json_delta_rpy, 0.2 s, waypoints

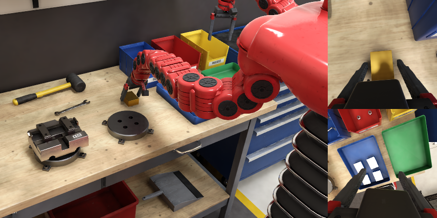R 664 -209 288, 0 0 -100, -42 -91 0, 80. L 768 173 28, 43 -3 -90, -6 -100 0, 72. Camera -462 943 989, 64 -51 -57, -57 -82 9

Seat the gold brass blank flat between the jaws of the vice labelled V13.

{"right": {"position": {"x": -0.3, "y": 0.5, "z": 0.1}, "rotation": {"roll": 0.1, "pitch": 0.0, "yaw": 0.0}}, "left": {"position": {"x": -0.7, "y": -0.9, "z": -3.2}, "rotation": {"roll": 0.0, "pitch": -0.2, "yaw": 0.0}}}
